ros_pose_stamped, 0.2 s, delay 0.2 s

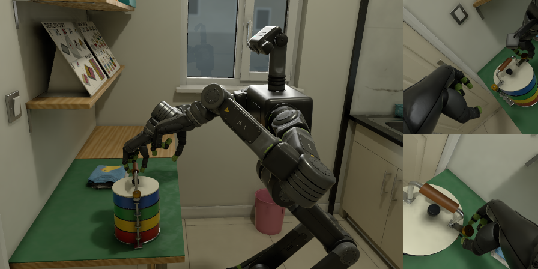R 529 96 200, 0 1 -100, 100 7 0, 16, tips 15 25 124, 15 69 126, 7 43 74, -10 40 66, -21 39 60. L 427 313 340, 20 -4 -98, -96 20 -21, 26, tips 15 -18 124, 15 -75 125, 6 -44 74, -10 -40 66, -21 -39 60. Base. Camera 432 1233 700, -11 -94 -31, -99 11 3
right_pose: {position: {x: 0.5290, y: 0.0961, z: 0.1998}, orientation: {x: -0.681, y: -0.733, z: -0.003, w: 0.001}}
right_gripper: {position: 0.0163}
right_thumb: {thumb_x: 0.0151, thumb_y: 0.0248, thumb_z: 0.1244}
right_index: {index_x: 0.0151, index_y: 0.0687, index_z: 0.1259}
right_middle: {middle_x: 0.0067, middle_y: 0.0434, middle_z: 0.0744}
right_ring: {ring_x: -0.0099, ring_y: 0.0401, ring_z: 0.0659}
right_little: {little_x: -0.0210, little_y: 0.0393, little_z: 0.0597}
left_pose: {position: {x: 0.4271, y: 0.3130, z: 0.3403}, orientation: {x: -0.629, y: 0.771, z: -0.081, w: 0.067}}
left_gripper: {position: 0.0264}
left_thumb: {thumb_x: 0.0153, thumb_y: -0.0181, thumb_z: 0.1244}
left_index: {index_x: 0.0154, index_y: -0.0753, index_z: 0.1252}
left_middle: {middle_x: 0.0059, middle_y: -0.0437, middle_z: 0.0738}
left_ring: {ring_x: -0.0100, ring_y: -0.0403, ring_z: 0.0663}
left_little: {little_x: -0.0210, little_y: -0.0391, little_z: 0.0598}
base: {forward: 0.0000, left: 0.0000, turn_left: 0.000}

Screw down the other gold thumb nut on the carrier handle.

right_pose: {position: {x: 0.5290, y: 0.0958, z: 0.2014}, orientation: {x: -0.577, y: -0.817, z: 0.000, w: -0.001}}
right_gripper: {position: 0.0161}
right_thumb: {thumb_x: 0.0152, thumb_y: 0.0247, thumb_z: 0.1243}
right_index: {index_x: 0.0150, index_y: 0.0685, index_z: 0.1258}
right_middle: {middle_x: 0.0066, middle_y: 0.0434, middle_z: 0.0746}
right_ring: {ring_x: -0.0100, ring_y: 0.0399, ring_z: 0.0658}
right_little: {little_x: -0.0208, little_y: 0.0393, little_z: 0.0598}
left_pose: {position: {x: 0.4269, y: 0.3131, z: 0.3405}, orientation: {x: -0.629, y: 0.771, z: -0.081, w: 0.067}}
left_thumb: {thumb_x: 0.0157, thumb_y: -0.0176, thumb_z: 0.1244}
left_index: {index_x: 0.0153, index_y: -0.0758, index_z: 0.1252}
left_middle: {middle_x: 0.0058, middle_y: -0.0436, middle_z: 0.0732}
left_little: {little_x: -0.0209, little_y: -0.0391, little_z: 0.0599}
